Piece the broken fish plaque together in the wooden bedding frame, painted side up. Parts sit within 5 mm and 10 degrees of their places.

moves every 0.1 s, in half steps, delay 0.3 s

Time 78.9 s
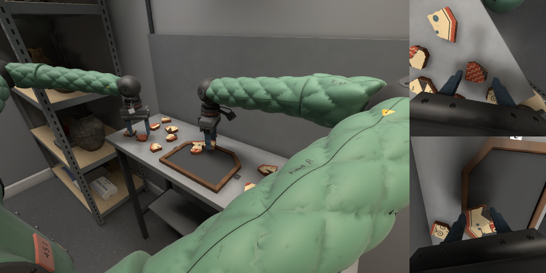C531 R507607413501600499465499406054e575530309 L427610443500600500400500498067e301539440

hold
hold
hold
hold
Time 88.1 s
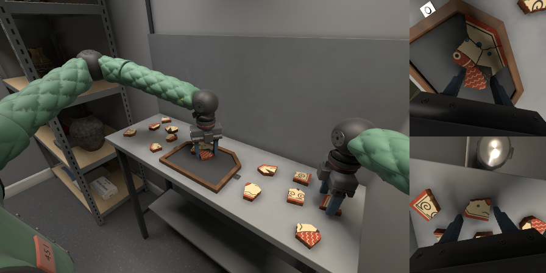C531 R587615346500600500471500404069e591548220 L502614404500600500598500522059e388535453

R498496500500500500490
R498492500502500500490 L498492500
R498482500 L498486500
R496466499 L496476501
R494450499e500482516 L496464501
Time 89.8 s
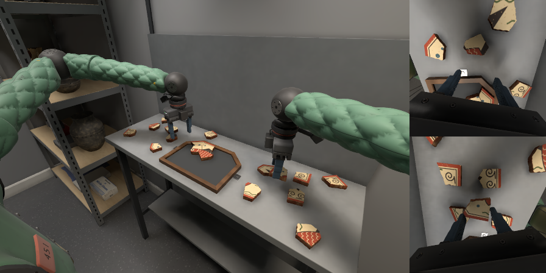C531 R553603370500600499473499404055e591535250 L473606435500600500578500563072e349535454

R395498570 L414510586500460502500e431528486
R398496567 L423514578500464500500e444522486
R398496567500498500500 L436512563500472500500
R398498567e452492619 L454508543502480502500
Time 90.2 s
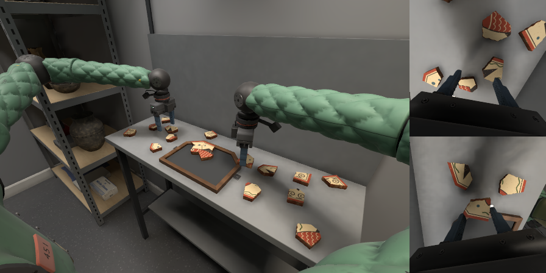C531 R534603384500600499474499403055e588531274 L456606452501600500559500581072e327539450

R400502567502498500500e447494614 L474504522502488502500
R398504567e443502615 L490500508
R400508565500498502500e440510611 L498498500
R409510561500498502500e442512599 L502496498500500500500
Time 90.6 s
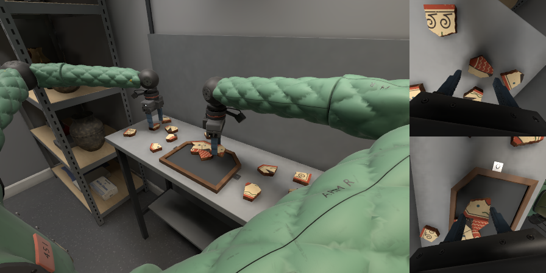C531 R509603401500600499476499403055e579527298 L440610469500600500536500593072e315543447

R425512549502498500500e449516583
R446508534502498500500e462514560
R471502517
R489500505
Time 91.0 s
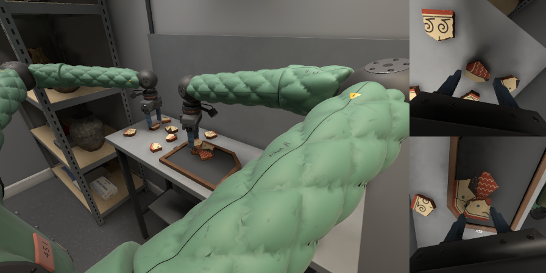C531 R488605416500600499477499403055e567527320 L438610470500600500534500594072e314543447

hold
R500498498 L500496498
hold
hold
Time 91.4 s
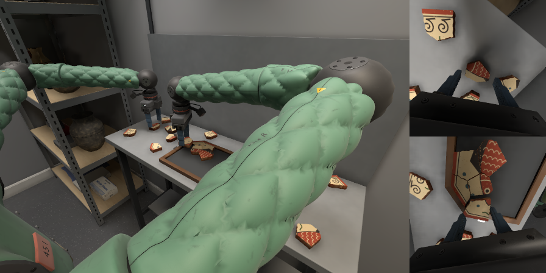C531 R480607421500600500478500402055e562527328 L438610470500600500534500594072e314543447

R502496498
hold
hold
R503496495 L503496495
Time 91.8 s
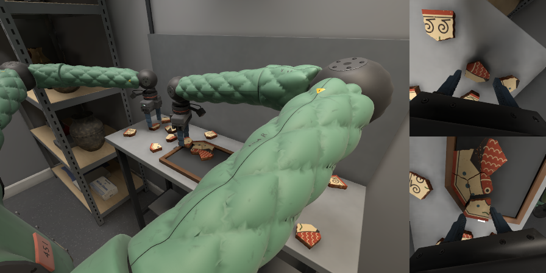C531 R479607422500600500478500402055e561528328 L438610471500600500534500594072e314543447

R505498495 L505496495
hold
hold
hold
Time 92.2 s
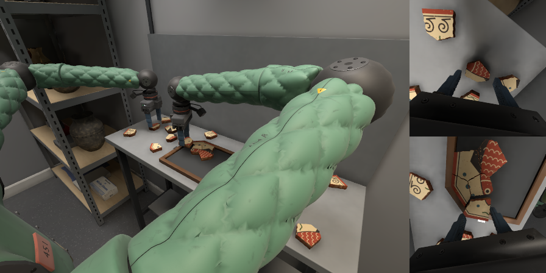C531 R480607421500600500478500402055e562528328 L438610470500600500534500594072e314543447

R499496496500498500500 L500500498
R497498495 L502504498
R499502494 L501510496
R499506496 L501514496
R500506498 L500516498
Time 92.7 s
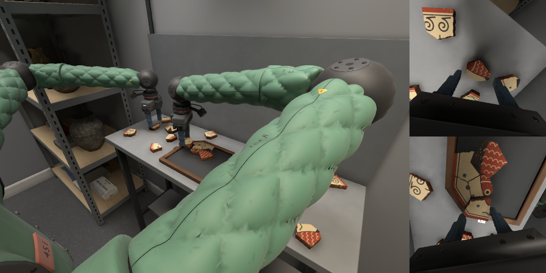C531 R480607421500600500479500402055e562528328 L439610470500600500534500594072e315543447

R502504498 L500512498
R503504497 L500508498
R505504497 L501504496
R505506497
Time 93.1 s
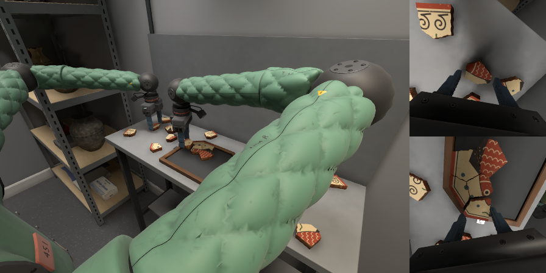C531 R480609421500600499479499402055e562529328 L439614470500600500534500594072e315544447

R502506498 L500498498
R500508498
R500506498
R500504498
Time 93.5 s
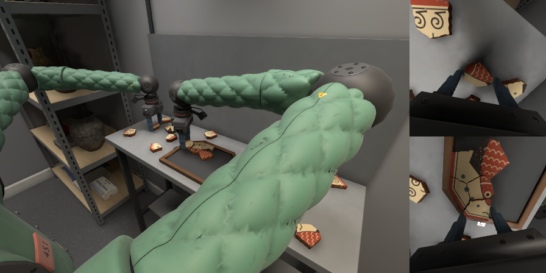C531 R481611421500600499479499402055e563530328 L439616470500600500534500594072e315545447

R500502498
hold
hold
hold
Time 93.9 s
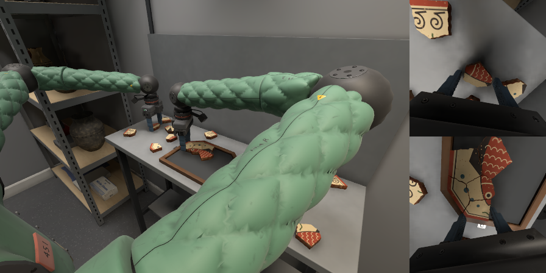C531 R481613421500600499479499402055e563531328 L439616470500600500534500594072e315545447

hold
R502500498502500500510 L502496498500500500460
R502500498502500500506 L502496498500500500460
L500496498500500500460
R500498498 L499496496500500500460
L499496496500500500490
L502496498500500500490
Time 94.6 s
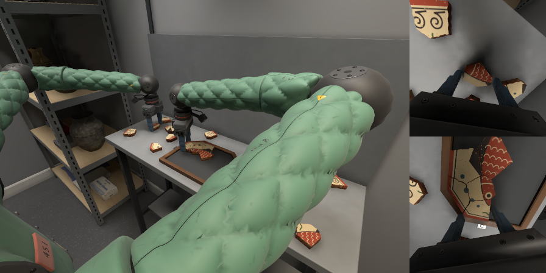C531 R481613421500600500479500402065e563531328 L439616470500600500534500594067e315545448

L502494498502500500490
R502490498 L500486498
R502482498 L499476496
R501472496500498500500 L501460496
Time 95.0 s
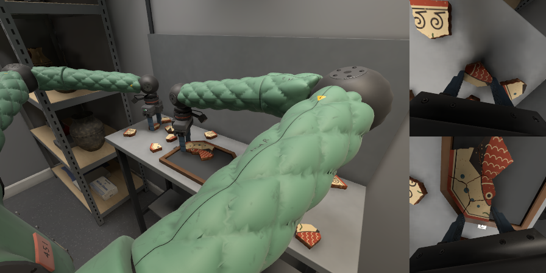C531 R481613421500600500479500402061e563531328 L439616470500600499534500594059e315545447

R503468493500494500500 L505448493500504500500
R518470478500478500500e511496483 L517450476500516500500e524480505
R536478457500460500517e529506463 L531466454500532502500
R557486434500436500500e548516438 L550480428500552502500
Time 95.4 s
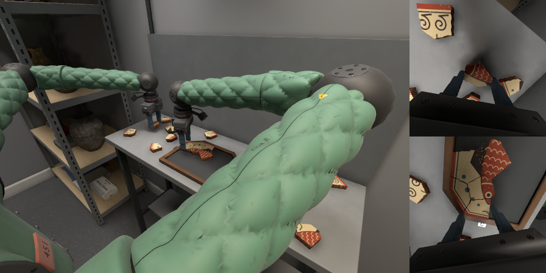C531 R481610421500600500480500402061e563530327 L439612470501600500534500594059e314544447

R570494419500418500500e559528422 L564490410500564500500
R578496409498406500500e562532409 L570496401500572500500
R576498410498406500500e557532406 L568496401498572500500
R578498407500404500500e554532398 L570496399498576500500
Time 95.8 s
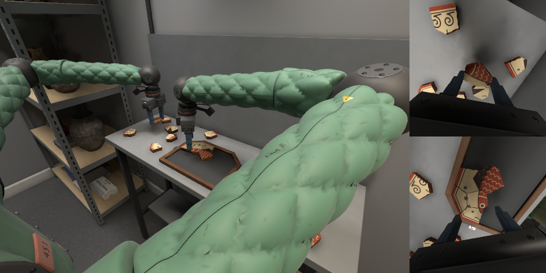C531 R488606413500600500508500400078e569529318 L445604461500600500555500584059e320540448

R578498407500404500500 L570496399500574500500
R576498408498406498500 L568498399500572500500
R576498410498406498500e536532392 L568498401498572498500e599496513
R578502409498406498500e531530387 L570502401498574498500e605494510
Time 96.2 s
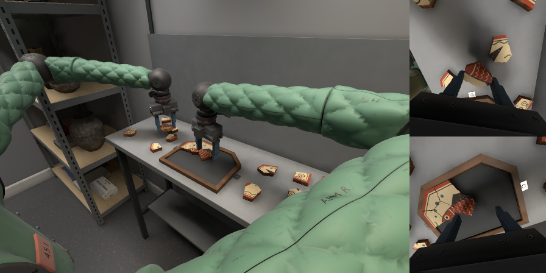C531 R505606393500600501571501430078e583534295 L460604440500600500591500542059e335536452

R578506409500408500500e526534384 L568506401500572500500e610500507
R573512414500412500500e519538389 L565510406500568500500e608508505
R565514424498420498500e512534403 L557512416500562500500e600508501
R547512445498440498500e506526433 L542510440500546500500
